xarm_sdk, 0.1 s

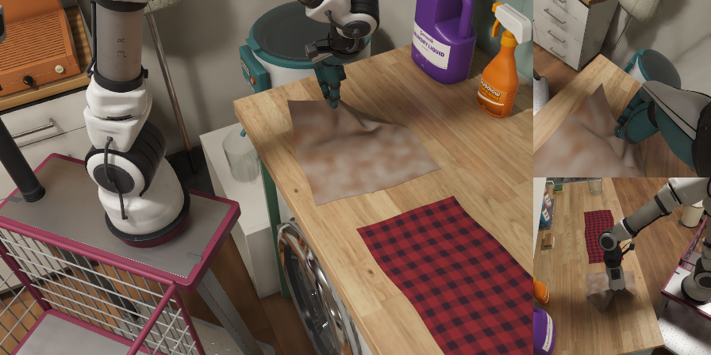R 558 -400 1017, -13 -14 -98, 70 69 -19, 0, tips 15 38 124, 17 53 125, 6 45 63, -10 44 55. Camera -238 -686 1668, 61 35 -71, 40 -91 -11
arm.set_servo_cartesian([558.1, -399.8, 1017.3, -169.0, 0.4, 134.7])
arm.set_gripper_position(0)
arm.move_thumb(15.2, 38.2, 123.6)
arm.move_index(16.6, 52.9, 124.5)
arm.move_middle(6.2, 45.1, 62.8)
arm.move_ring(-10.0, 43.7, 55.4)

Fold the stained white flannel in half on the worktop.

arm.set_servo_cartesian([554.5, -403.9, 1022.5, -170.5, 0.1, 134.7])
arm.set_gripper_position(4)
arm.move_thumb(15.7, 45.0, 121.3)
arm.move_index(17.5, 46.5, 122.1)
arm.move_middle(6.2, 45.0, 62.6)
arm.move_ring(-9.9, 43.7, 55.4)
